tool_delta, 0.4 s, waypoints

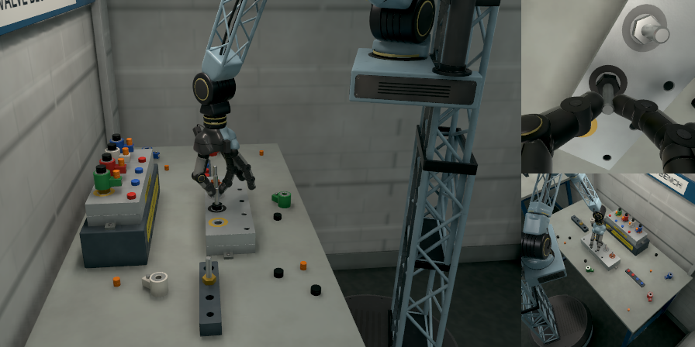R -114 560 1214, 0 100 0, 82 0 58, 6, tips 0 -16 175, 30 103 173, 0 13 177, -30 94 176. Base. Camera 684, 0 39 92, 100 -1 0

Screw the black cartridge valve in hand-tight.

R500500499500500566494t500521490i500504497m500471484r500500500 B500500500
